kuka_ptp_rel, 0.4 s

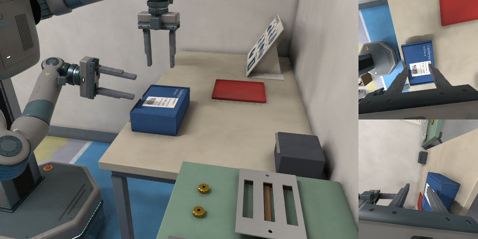R joints 49 29 -77 142 -24 -101 -20, 582 -82 933, 98 8 -18, -18 -1 -98, 60. L joints 104 16 -94 82 -78 92 -26, 653 31 980, 1 0 -100, 100 -3 1, 70. Torso joints 611. Base. Camera 923 -908 1313, -19 85 -50, 98 21 -1

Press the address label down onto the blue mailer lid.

R: PTP_REL {A1 3.23, A2 11.15, A3 6.17, A4 -0.47, A5 10.46, A6 9.98, A7 2.48}
R: GRIP(93.8)
L: PTP_REL {A1 1.14, A2 0.56, A3 0.63, A4 -3.51, A5 0.91, A6 1.99, A7 -3.75}
L: GRIP(97.0)
